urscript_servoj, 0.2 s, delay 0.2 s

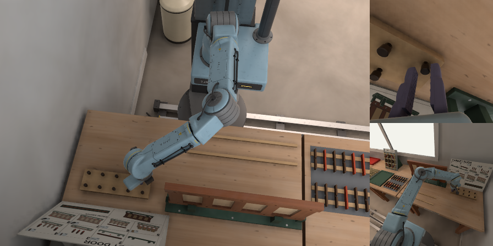R joints -8 75 -61 78 -91 -79 97, 635 -222 42, -1 0 -100, -71 70 1, 21. Torso joints 591. Base. Camera 940 -5 1287, -41 -7 -91, -13 99 -2
servoj([-0.1456, 1.3081, -1.0664, 1.3560, -1.5879, -1.3769, 1.6897])
rq_move(181)
set_torso([0.591])
set_base([0.000, 0.000, 0.0000])

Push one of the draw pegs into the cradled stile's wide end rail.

servoj([-0.1486, 1.3136, -1.0702, 1.3557, -1.5856, -1.3629, 1.6847])
rq_move(255)
